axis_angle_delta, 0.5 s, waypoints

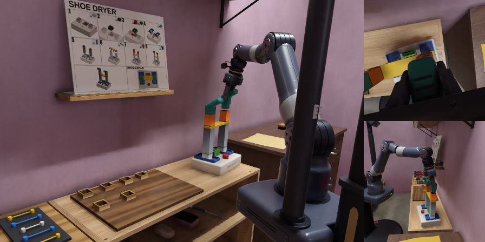R 675 -95 1061, 22 13 -97, 52 -86 0, 42. Base. Camera -557 690 1227, 89 -40 -20, -40 -92 5

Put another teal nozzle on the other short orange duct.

position: 0.1 0.1 -1.4; gripper: 3.2
